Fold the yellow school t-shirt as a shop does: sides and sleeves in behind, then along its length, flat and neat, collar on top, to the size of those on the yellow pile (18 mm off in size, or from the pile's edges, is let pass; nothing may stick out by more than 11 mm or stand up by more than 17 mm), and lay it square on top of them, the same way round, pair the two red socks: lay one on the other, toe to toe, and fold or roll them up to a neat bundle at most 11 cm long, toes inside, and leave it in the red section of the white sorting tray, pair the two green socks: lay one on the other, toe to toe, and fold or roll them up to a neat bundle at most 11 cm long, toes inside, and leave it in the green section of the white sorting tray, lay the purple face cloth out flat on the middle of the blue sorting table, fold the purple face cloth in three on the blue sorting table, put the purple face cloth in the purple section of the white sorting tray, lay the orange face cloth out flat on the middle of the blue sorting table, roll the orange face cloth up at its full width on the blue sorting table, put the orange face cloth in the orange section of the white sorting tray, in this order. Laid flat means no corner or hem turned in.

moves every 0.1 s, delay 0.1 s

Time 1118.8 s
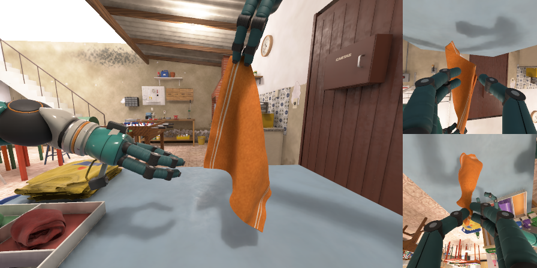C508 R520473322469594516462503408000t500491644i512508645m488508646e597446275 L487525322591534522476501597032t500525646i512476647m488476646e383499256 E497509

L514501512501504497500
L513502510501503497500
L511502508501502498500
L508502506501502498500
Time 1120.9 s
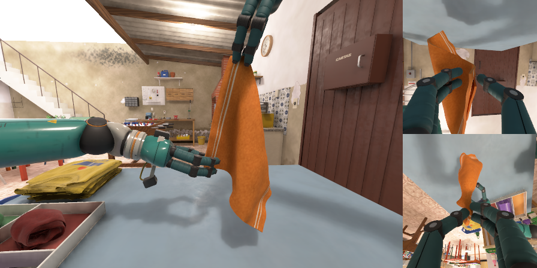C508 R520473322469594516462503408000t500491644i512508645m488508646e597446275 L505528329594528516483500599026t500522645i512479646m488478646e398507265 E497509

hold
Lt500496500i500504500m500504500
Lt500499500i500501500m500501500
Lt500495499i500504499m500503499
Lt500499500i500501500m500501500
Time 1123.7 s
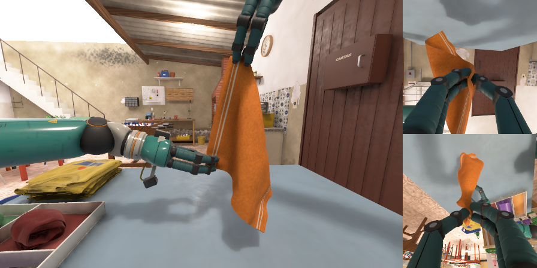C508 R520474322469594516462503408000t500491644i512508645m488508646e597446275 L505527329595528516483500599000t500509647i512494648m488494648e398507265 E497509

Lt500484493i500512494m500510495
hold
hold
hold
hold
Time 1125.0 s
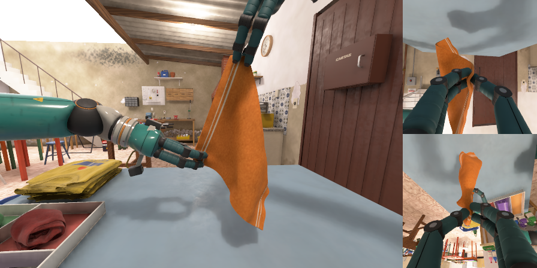C508 R520474322465592516466503406000t500491644i512508645m488508646e599447275 L496524328589543515484498599000t500507646i512495648m488494647e391493266 E497509

R501501501500496502500 L482490498499501511500
R500502501501496502500 L482489499500501511500
R500502502501496503500 L483489499500501511500
R501503502501496503500 L483489500499501511500
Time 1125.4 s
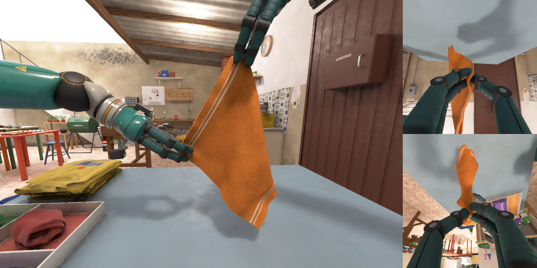C508 R520474322462591514472503404000t500491644i512508645m488508646e600449275 L488520328582556514485496599000t500507646i512495648m488494647e388482265 E497509

R502503502501496502500 L483487500499501511500
R502504503501496502500 L484486499499500511500
R501504503501496503500 L486486499499500511500
R501505503501496503500 L487486499499501511500
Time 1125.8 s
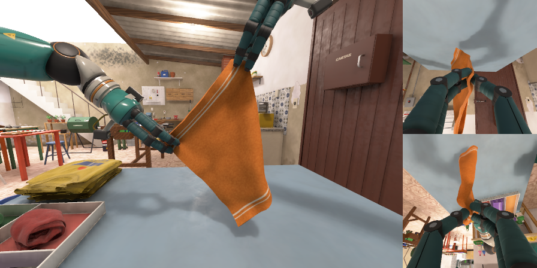C508 R521476323457590513477504403000t500491644i512508645m488508646e602451274 L481515327572569513486495599000t500507646i512495648m488494647e388472265 E497509

R502506503501496502500 L488486500499501511500
R502507503501496502500 L488486500499501511500
R502507503501496502500t500507497 L488487499499501511500
R502508503501496502500 L489488499499501511500
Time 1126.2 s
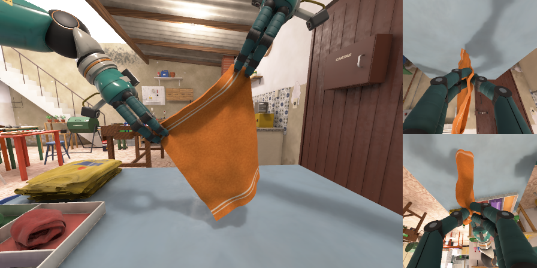C508 R521478324454588512483504401000t500491644i512508645m488508646e603454274 L475509327560579511489495599000t500507646i512495648m488494647e390464266 E497509

R502508503500496503500 L490488500500500511500
R502509504500496503500 L492488500499500511500
R502508504501496502500 L493486500499501511500
R502508504501496502500 L495486500499501511500
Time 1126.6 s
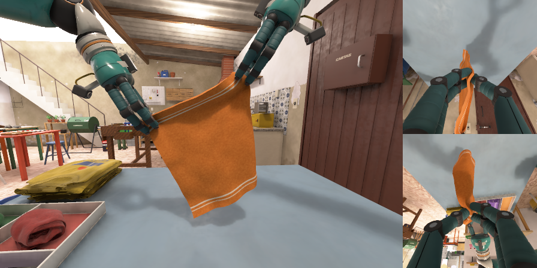C508 R522482326450586509489504401000t500491644i512508645m488508646e605458274 L471504327546588510490494599000t500507646i512495648m488494647e393457267 E497509

R502508503501496502500 L496486501499501511500
R502510503501496503500 L498487501499501512500
R501510504501496503500 L499487502500500512500
R502510504501496502500 L499488501500500511500
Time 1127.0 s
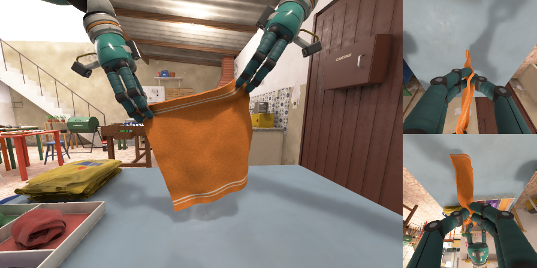C508 R523486327446584507495506400000t500491644i512508645m488508646e606461274 L469498327531595509493493600000t500507646i512495648m488494647e400451270 E497509

R501509502501496502500 L498488500499501510500
R501509502501497502500 L499489499499501509500
R501509503500497502500 L500491499499500508500
R500507502 L500493500500500507500
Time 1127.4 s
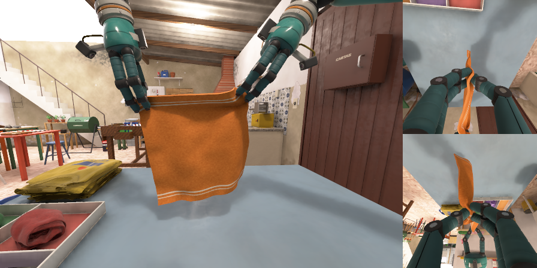C508 R523490329443582506500507400000t500491644i512508645m488508646e606464275 L468493327517598508494493600000t500507646i512495648m488494647e406446271 E497509

R500505502500499501500 L500495500500500505500
R500502501501499500500t500507497
R500500500
L500500500
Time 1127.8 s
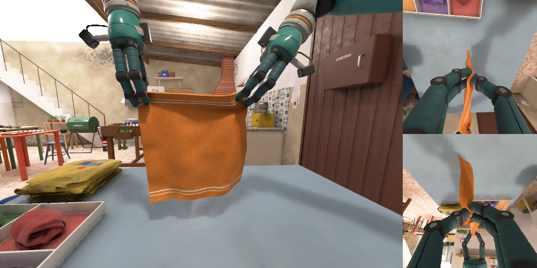C508 R523491329442582505502507400000t500492644i512508645m488508646e606465275 L468492327512599508494493600000t500507646i512495648m488494647e408445272 E497509

hold
hold
hold
hold
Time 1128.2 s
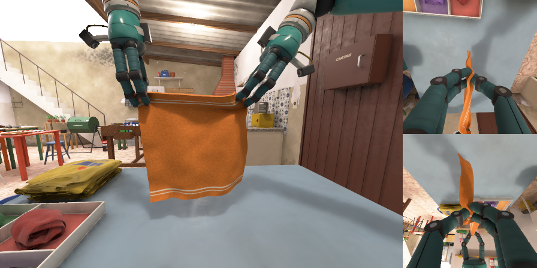C508 R523491329442582505502507400000t500492644i512508645m488508646e606465275 L468492327512599508494493600000t500507646i512495648m488494647e408445272 E497509

hold
hold
hold
hold
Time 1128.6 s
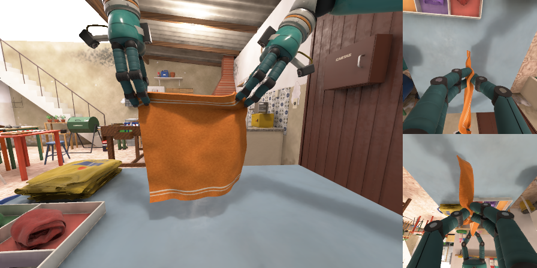C508 R523491329442582505502507400000t500492644i512508645m488508646e606465275 L468492327512599508494493600000t500507646i512495648m488494647e408445272 E497509

hold
hold
hold
hold
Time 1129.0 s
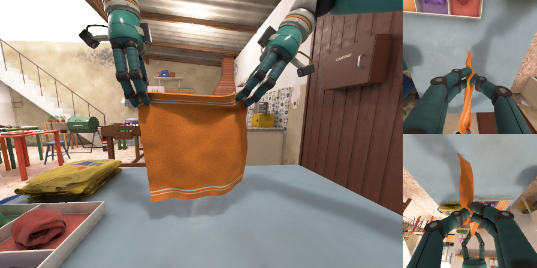C508 R523491329442582505502507400000t500492644i512508645m488508646e606465275 L468492327512599508494493600000t500507646i512495648m488494647e408445272 E497509

hold
hold
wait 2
E501506
E505524
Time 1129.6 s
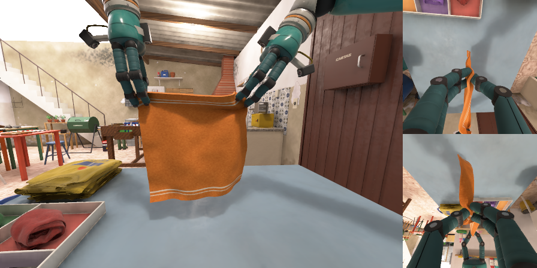C509 R523491329442582505502507400000t500492644i512508645m488508646e606465275 L468492327512599508495493600000t500507646i512495648m488494647e408444272 E497509

E509548
E512562
E510555
hold
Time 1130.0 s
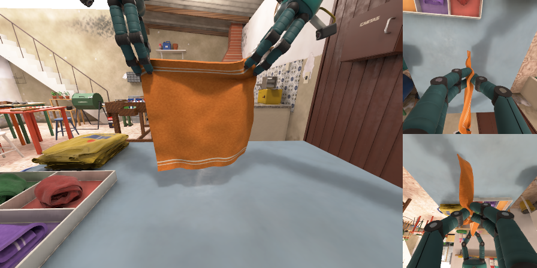C519 R527487328443582507498507400000t500492644i512508645m488508646e608461271 L472487328512599507498493600000t500507646i512495648m488494647e409440275 E499519

hold
hold
hold
hold
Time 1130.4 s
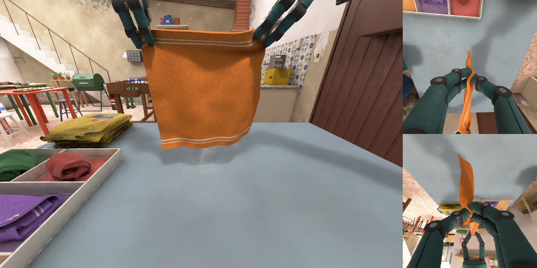C524 R528485328443582508497507400000t500492644i512508645m488508646e609459269 L473485329512599507500493600000t500507646i512495648m488494647e410438277 E500524

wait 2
R500500505501500500500 L499500504501500500500
R500501510502500500500 L499501509502500500500
R499503516503501499500 L499502515503500500500
R498504520503502499500 L499502519504500501500
R498503522504501499500 L499502521505500501500
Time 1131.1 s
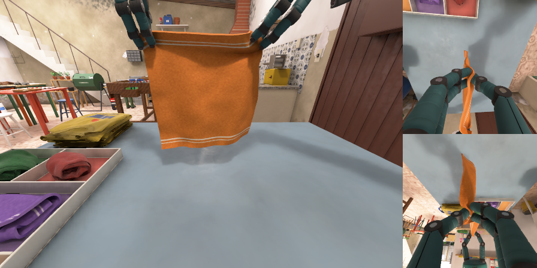C524 R528485332443582510496510401000t500492644i512508645m488508646e607459271 L473485333512599509500491600000t500507646i512495648m488494647e411439277 E500524

R499502522504501499500 L499502521505500500500
R499503523504502498500 L500503521504500500500
R499503523504502498500 L500503521504500500500
R498503523504501499500 L499504523504500500500
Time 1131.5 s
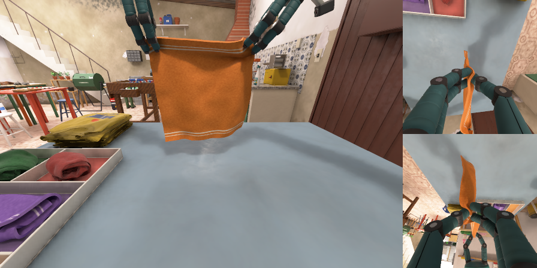C524 R528487343445582516495515401000t500492644i512508645m488508646e600459275 L473487343512598516500484599000t500507646i512495648m488494647e416440280 E500524

R498503522504501499500 L497504524504500500500
R498504522504501499500 L497504523504500500500
R498504522504501499500 L498504522504500500500
R499505522503501499500 L499504522504500500500
